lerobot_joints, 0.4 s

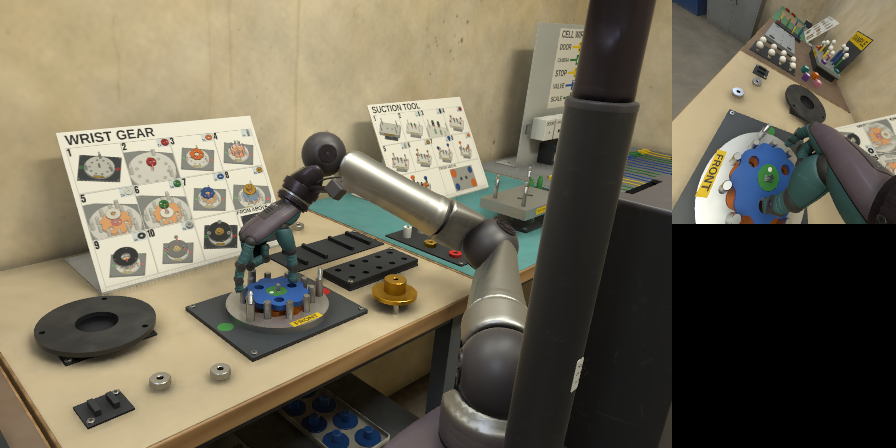R joints 54 83 119 99 -60 84 -20, 471 74 910, -6 2 -100, 27 96 0, 56, tips 15 -2 125, 15 94 125, 7 45 63, -10 42 57, -22 42 52. Torso joints 499. Base. Camera -242 604 1338, 68 -65 -34, -68 -73 5
{"j1.pos": 53.9, "j2.pos": 83.0, "j3.pos": 118.9, "j4.pos": 98.7, "j5.pos": -59.8, "j6.pos": 83.8, "j7.pos": -20.0, "grip.pos": 59, "thumb_x.pos": 14.5, "thumb_y.pos": -1.7, "thumb_z.pos": 124.5, "index_x.pos": 14.6, "index_y.pos": 94.2, "index_z.pos": 125.4, "middle_x.pos": 6.5, "middle_y.pos": 45.1, "middle_z.pos": 63.2, "ring_x.pos": -10.0, "ring_y.pos": 42.4, "ring_z.pos": 56.9, "little_x.pos": -22.2, "little_y.pos": 41.5, "little_z.pos": 52.2, "t1.pos": 498.7, "forward.pos": 0.0, "left.pos": 0.0, "turn_left.pos": 0.0}

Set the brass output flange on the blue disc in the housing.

{"j1.pos": 65.3, "j2.pos": 78.4, "j3.pos": 124.6, "j4.pos": 105.1, "j5.pos": -60.2, "j6.pos": 82.5, "j7.pos": -5.6, "grip.pos": 57, "thumb_x.pos": 14.5, "thumb_y.pos": -0.7, "thumb_z.pos": 124.5, "index_x.pos": 14.6, "index_y.pos": 94.3, "index_z.pos": 125.4, "middle_x.pos": 6.5, "middle_y.pos": 43.4, "middle_z.pos": 72.6, "ring_x.pos": -10.0, "ring_y.pos": 40.4, "ring_z.pos": 63.1, "little_x.pos": -21.3, "little_y.pos": 39.6, "little_z.pos": 55.6, "t1.pos": 498.2, "forward.pos": -0.1, "left.pos": 0.0, "turn_left.pos": 0.0}
